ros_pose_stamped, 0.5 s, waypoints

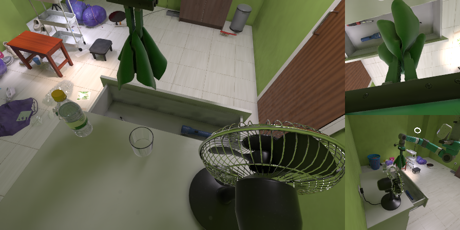R 443 -362 518, 0 0 -100, 0 -100 0, 8. Base. Camera 849 -187 774, -56 -6 -83, -23 97 9
pose: {position: {x: 0.4433, y: -0.3618, z: 0.5176}, orientation: {x: -1.000, y: -0.002, z: 0.001, w: 0.000}}
gripper: {position: 0.0084}
base: {forward: 0.0000, left: 0.0000, turn_left: 0.000}

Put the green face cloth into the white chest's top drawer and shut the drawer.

pose: {position: {x: 0.4303, y: -0.3051, z: 0.3450}, orientation: {x: -1.000, y: -0.001, z: 0.001, w: 0.000}}
gripper: {position: 0.0056}
base: {forward: -0.0002, left: 0.0000, turn_left: 0.000}
